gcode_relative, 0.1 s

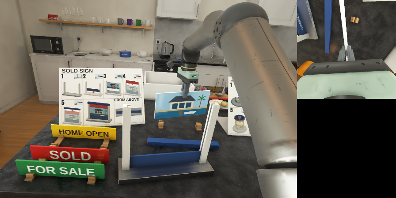R 702 10 197, 0 0 -100, 96 27 0, 6. Camera -31 209 483, 92 -4 -40, -2 -100 6

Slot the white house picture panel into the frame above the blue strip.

G91 G1 X-11.0 Y4.3 Z9.5 A0.2 B0.1 C7.0 S0.4
